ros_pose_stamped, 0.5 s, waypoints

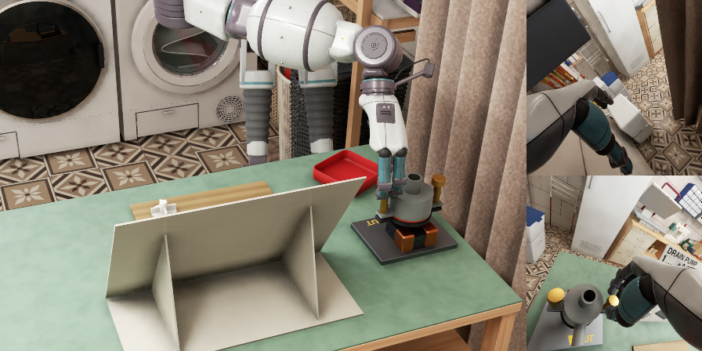R 880 45 143, 0 2 -100, 99 -13 -1, 23, tips 23 36 152, 35 78 153, 9 80 154. L 572 775 199, 0 0 -100, -100 0 0, 119, tips 21 13 152, 30 -130 154, 6 -130 154. Camera 2231 -367 1035, -84 11 -53, 12 99 2
right_pose: {position: {x: 0.8799, y: 0.0446, z: 0.1433}, orientation: {x: -0.753, y: -0.658, z: -0.004, w: 0.007}}
right_gripper: {position: 0.0230}
right_thumb: {thumb_x: 0.0225, thumb_y: 0.0358, thumb_z: 0.1522}
right_index: {index_x: 0.0346, index_y: 0.0781, index_z: 0.1534}
right_middle: {middle_x: 0.0089, middle_y: 0.0804, middle_z: 0.1535}
left_pose: {position: {x: 0.5722, y: 0.7754, z: 0.1990}, orientation: {x: 0.707, y: -0.707, z: 0.000, w: 0.000}}
left_gripper: {position: 0.1190}
left_thumb: {thumb_x: 0.0214, thumb_y: 0.0135, thumb_z: 0.1519}
left_index: {index_x: 0.0300, index_y: -0.1296, index_z: 0.1536}
left_middle: {middle_x: 0.0058, middle_y: -0.1301, middle_z: 0.1545}

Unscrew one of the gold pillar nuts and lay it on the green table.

right_pose: {position: {x: 0.8794, y: 0.0462, z: 0.1393}, orientation: {x: -0.950, y: -0.312, z: 0.001, w: 0.002}}
right_gripper: {position: 0.0228}
right_thumb: {thumb_x: 0.0214, thumb_y: 0.0335, thumb_z: 0.1532}
right_index: {index_x: 0.0336, index_y: 0.0771, index_z: 0.1543}
right_middle: {middle_x: 0.0089, middle_y: 0.0763, middle_z: 0.1540}
left_pose: {position: {x: 0.5722, y: 0.7756, z: 0.1990}, orientation: {x: 0.707, y: -0.707, z: 0.000, w: 0.000}}
